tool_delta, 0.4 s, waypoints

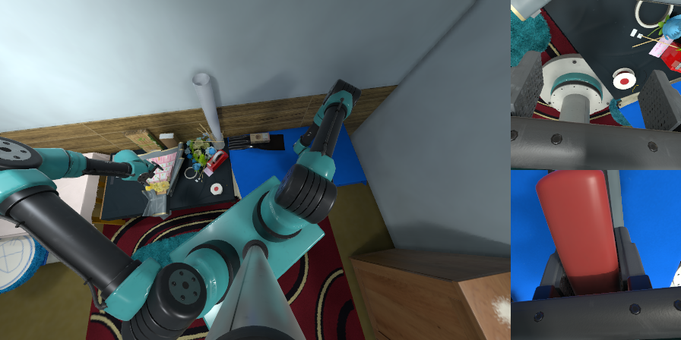R 310 1088 431, 0 100 0, 20 0 -98, 36. L -552 866 304, 0 100 1, 53 0 85, 94. Camera 1165, 0 93 36, 100 0 0

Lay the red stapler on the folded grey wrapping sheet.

R500500521500500499495 L500500500
